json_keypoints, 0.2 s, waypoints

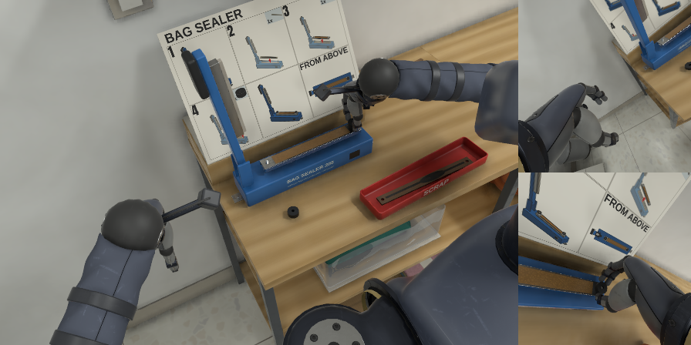R 581 -127 90, 0 0 -100, 95 -32 0, 23, tips 15 28 124, 23 66 125, 6 66 125, -10 42 56, -22 41 52. L 398 358 183, 0 0 -100, -100 0 0, 70, tips 15 -5 124, 24 -89 125, 7 -89 125, -10 -40 66, -21 -39 60. Base. Camera -74 310 810, 64 -19 -74, -41 -90 -12
{"right": {"points": [580.5, -126.3, 209.9, 560.4, -119.7, 89.8, 600.9, -133.5, 89.9], "thumb": [14.6, 28.4, 124.1], "index": [23.5, 66.4, 124.9], "middle": [5.7, 65.9, 124.7], "ring": [-10.0, 42.0, 56.2], "little": [-22.2, 40.6, 51.8]}, "left": {"points": [398.6, 357.9, 303.1, 353.6, 357.9, 183.2, 443.1, 357.8, 183.1], "thumb": [14.7, -4.6, 123.9], "index": [23.8, -88.9, 125.1], "middle": [6.6, -89.3, 125.0], "ring": [-9.7, -40.2, 66.1], "little": [-21.5, -38.8, 59.7]}, "base": [0.0, 0.0, 0.000]}

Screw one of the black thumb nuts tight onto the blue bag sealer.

{"right": {"points": [581.4, -127.5, 209.7, 557.0, -128.7, 89.9, 604.1, -126.1, 89.6], "thumb": [15.3, 26.8, 124.1], "index": [23.5, 68.1, 124.8], "middle": [5.7, 68.8, 124.6], "ring": [-10.0, 41.9, 56.0], "little": [-21.9, 40.5, 52.1]}, "left": {"points": [398.3, 356.9, 303.6, 353.2, 357.0, 183.7, 442.9, 356.9, 183.5], "thumb": [14.6, -4.5, 123.9], "index": [23.7, -88.3, 125.1], "middle": [6.6, -88.8, 125.0], "ring": [-9.7, -39.9, 65.7], "little": [-21.1, -38.9, 59.2]}, "base": [0.0, 0.0, 0.001]}
